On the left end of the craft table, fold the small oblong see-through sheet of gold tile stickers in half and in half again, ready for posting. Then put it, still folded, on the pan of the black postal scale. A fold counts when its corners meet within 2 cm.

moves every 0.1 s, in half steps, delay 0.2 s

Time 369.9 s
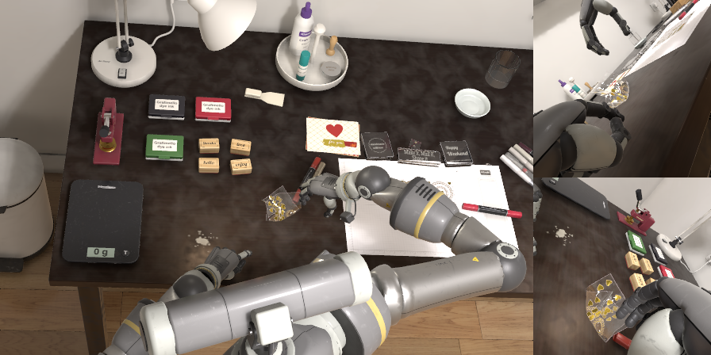C555 R573870480500600500415500552046t512510605i518569605m503569605r489569602l477571592e649813416 L529897452521593531449537423000t527435580i525408602m505467554r492468550l482468546e458865359

hold
hold
hold
R500498500
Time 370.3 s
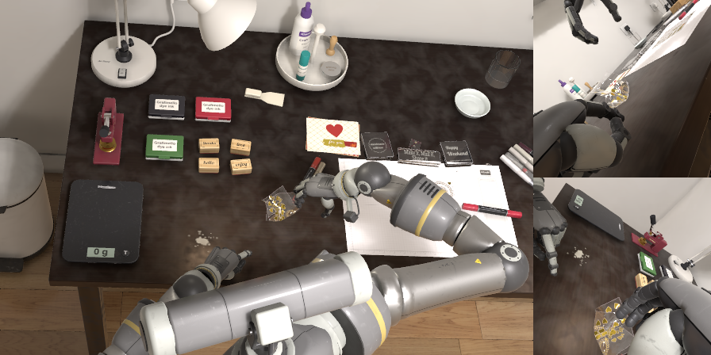C555 R570865476500600500410500543046t512510605i518569605m503569605r489569602l477571592e650812416 L529897452521593531449537423000t527435580i525408602m505467554r492468550l482468546e458865359

Re500508500
hold
hold
hold
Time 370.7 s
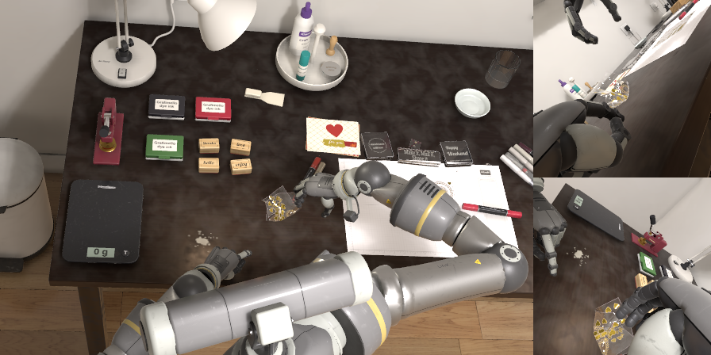C555 R570865476500600500410500543046t512510605i518569605m503569605r489569602l477571592e650813416 L529897451521593531449538423000t527435580i525408602m505467554r492468550l482468546e458864359

R497500499
R497496497499498503500
R494492496499496504500e500488500
R492488494499494509500e502482499
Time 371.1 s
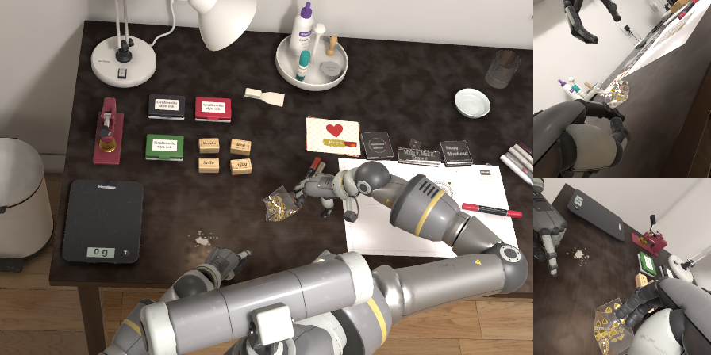C555 R570864475498600500409499543046t512510605i518569605m503569605r489569602l477571592e650813416 L529897451521593531449538423000t527435580i525408602m505467554r492468550l482468546e458865359

R487486494498494511500e502482499
R487482494498494513500e501480502
R483480495498492513500e501476502
R482476498499492515500e499472504
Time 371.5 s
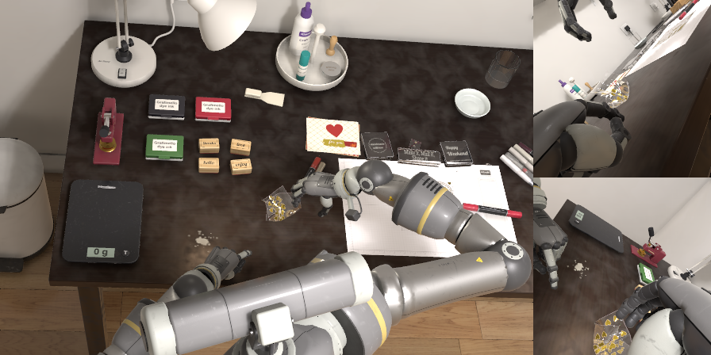C555 R567861474491600498408492539046t512510605i518569605m503569605r489569602l477571592e650809416 L529897451521593531449538423000t527435580i525408602m505467554r492468550l482468546e458865359

R480472498500494519500e499470503
R479466501503496520500e499468503
R479464505503498520500e498466505
R476464511503500520500e494464508
